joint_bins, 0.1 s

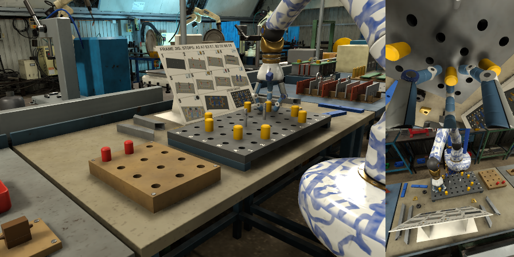R joints 28 39 -4 82 3 59 -32, 524 -269 57, 0 0 -100, 100 0 0, 36, tips 0 -26 146, 23 15 147, -20 13 147. Torso joints 506. Base. Camera -33 635 298, 69 -66 -29, -70 -72 -2

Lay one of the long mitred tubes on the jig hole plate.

128 128 128 128 128 128 128 118 128 125 128 130 129 128 126 129 128 128 128 128 128
